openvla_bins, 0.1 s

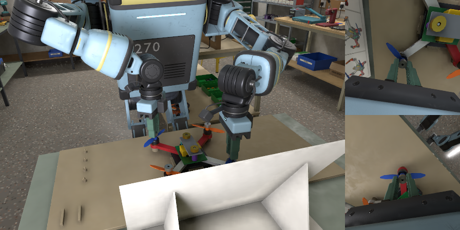R -59 52 883, 4 89 45, 34 -44 83, 21. L 164 102 765, 5 89 45, -15 -44 88, 19. Base. Camera 525, -4 -89 -45

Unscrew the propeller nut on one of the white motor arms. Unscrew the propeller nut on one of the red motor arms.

128 128 128 128 128 128 71 128 129 128 128 129 129 73 128 128 128
